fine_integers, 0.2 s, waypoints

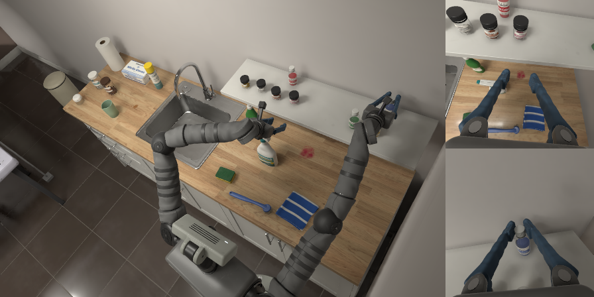R 922 -186 1408, 96 7 -28, 7 -100 0, 18. L 624 145 1346, 71 5 -70, 5 -100 -3, 47. Camera 1 -478 2527, 28 51 -81, 65 -73 -23
92241,-18633,140774,-24750,-891,-18586,1789,62448,14521,134576,-28581,-473,-11908,4674

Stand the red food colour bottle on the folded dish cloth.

92242,-18614,140796,-24844,-845,-18516,1024,71131,19133,140522,-27151,-856,-14802,4374
